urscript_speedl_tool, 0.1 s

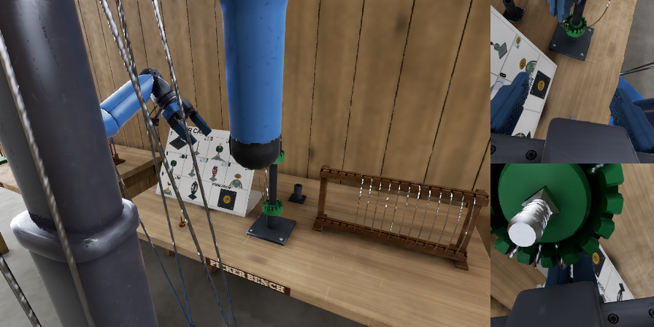R 27 346 793, 0 100 0, -76 0 -65, 8. L -151 252 813, 64 74 -21, -32 0 -95, 94. Base. Camera 1309, -1 40 92, 100 3 0

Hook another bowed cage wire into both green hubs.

speedl(in_tool([-0.061, 0.001, -0.025, 0.00, 0.00, 0.00]), a=5) # right
rq_move(230) # right
speedl(in_tool([0.000, 0.000, 0.000, 0.00, 0.00, 0.00]), a=5) # left
rq_move(0) # left
set_base([0.000, 0.000, 0.00])
